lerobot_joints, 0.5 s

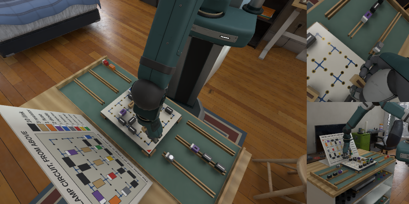R joints 2 53 89 39 -74, 579 -43 106, -18 -57 -80, 24 76 -60, 11, tips 18 49 120, 23 74 99, 5 75 104. Torso joints 716. Base. Camera 785 68 599, -53 -20 -83, -43 90 5
{"j1.pos": 1.7, "j2.pos": 52.8, "j3.pos": 88.5, "j4.pos": 38.6, "j5.pos": -74.2, "grip.pos": 12, "thumb_x.pos": 17.8, "thumb_y.pos": 48.7, "thumb_z.pos": 119.7, "index_x.pos": 23.1, "index_y.pos": 74.2, "index_z.pos": 99.1, "middle_x.pos": 5.1, "middle_y.pos": 75.5, "middle_z.pos": 103.9, "t1.pos": 716.2, "forward.pos": 0.0, "left.pos": 0.0, "turn_left.pos": 0.0}

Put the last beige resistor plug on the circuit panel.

{"j1.pos": 3.5, "j2.pos": 52.9, "j3.pos": 90.1, "j4.pos": 36.9, "j5.pos": -82.1, "grip.pos": 0, "thumb_x.pos": 19.2, "thumb_y.pos": 57.1, "thumb_z.pos": 115.2, "index_x.pos": 23.0, "index_y.pos": 73.5, "index_z.pos": 99.1, "middle_x.pos": 5.1, "middle_y.pos": 74.7, "middle_z.pos": 104.0, "t1.pos": 716.2, "forward.pos": 0.0, "left.pos": 0.0, "turn_left.pos": 0.0}
